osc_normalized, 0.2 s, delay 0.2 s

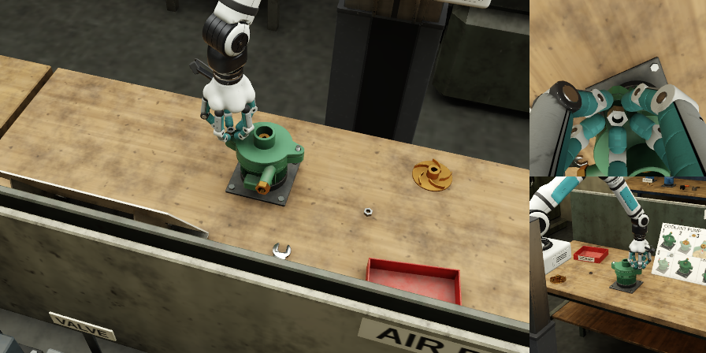R 525 -270 135, 0 0 -100, -16 99 0, 25, tips 0 -21 146, 18 -6 146, 11 17 146, -12 17 146, -20 -6 146. Base. Camera 1416 52 1090, -62 -17 -76, -27 96 1

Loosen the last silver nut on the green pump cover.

[0.000, 0.000, 0.000, -0.001, -0.002, -0.633, 0.64, 0.000, 0.000, 0.000, 0.000, 0.000, 0.000, 0.000, 0.000, 0.000, 0.000, 0.000, 0.000, 0.000, 0.000, 0.000, 0.000, 0.000, 0.000]
